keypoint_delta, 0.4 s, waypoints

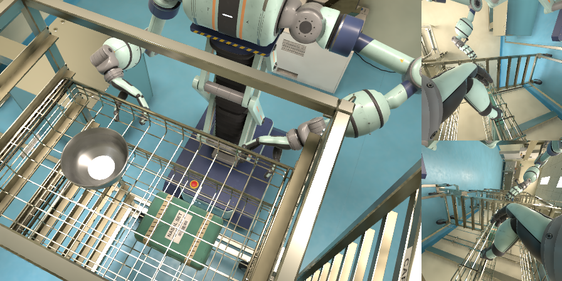R -270 1046 684, -11 56 -82, 99 1 -12, 72, tips 15 3 124, 21 90 125, 4 91 125, -12 91 122. L 137 1047 509, -49 61 -63, 77 -3 -63, 72, tips 15 -3 124, 21 -91 125, 4 -91 125, -12 -91 122. Camera 2044, 0 87 50, 100 0 0

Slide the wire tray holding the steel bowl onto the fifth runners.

R510518471502547540503518511t500500500i500500500m500500500r500500500 L466521474506541531493506525t500500500i500500500m500500500r500500500
